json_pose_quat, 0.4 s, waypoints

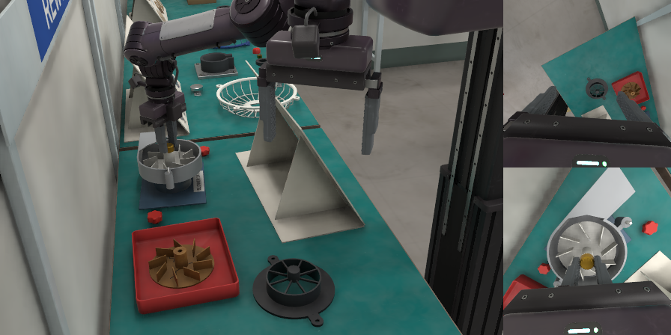R 478 -406 899, 0 0 -100, -75 -67 1, 25. L 344 236 1208, 0 0 -100, 82 -57 0, 110. Base. Camera 562 795 1514, -20 -84 -50, -97 26 -4
{"right": {"position": [0.478, -0.406, 0.899], "rotation": [0.002, 0.913, -0.408, -0.002], "gripper": 0.025}, "left": {"position": [0.344, 0.236, 1.208], "rotation": [0.000, -0.887, -0.462, 0.000], "gripper": 0.110}, "base": [0.000, 0.000, 0.000]}

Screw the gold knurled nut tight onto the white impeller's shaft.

{"right": {"position": [0.479, -0.402, 0.899], "rotation": [-0.002, 0.913, -0.408, -0.002], "gripper": 0.038}, "left": {"position": [0.344, 0.237, 1.208], "rotation": [-0.001, -0.887, -0.462, 0.000]}, "base": [0.000, 0.000, 0.001]}
